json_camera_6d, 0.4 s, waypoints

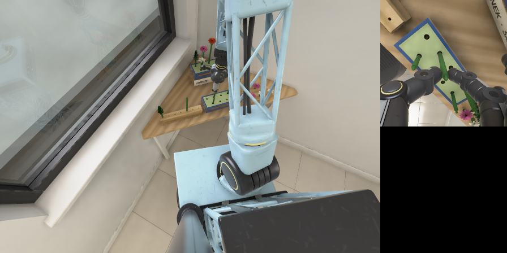R 161 -242 916, 4 34 94, 35 -89 31, 6, tips 0 -14 175, 30 95 176, 0 15 178, -30 95 176. Camera 1667, 0 -43 -90
{"arm": {"position": [0.161, -0.242, 0.916], "rotation": [-0.938, -0.313, 0.150, 0.345, -0.885, 0.311], "gripper": 0.006, "thumb": [0.000, -0.014, 0.175], "index": [0.030, 0.095, 0.176], "middle": [0.000, 0.015, 0.178], "ring": [-0.030, 0.095, 0.176]}}

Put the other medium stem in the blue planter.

{"arm": {"position": [0.161, -0.240, 0.921], "rotation": [-0.938, -0.314, 0.149, 0.346, -0.885, 0.311], "gripper": 0.011, "thumb": [0.000, -0.017, 0.175], "index": [0.030, 0.094, 0.177], "middle": [0.000, 0.019, 0.177], "ring": [-0.030, 0.096, 0.176]}}
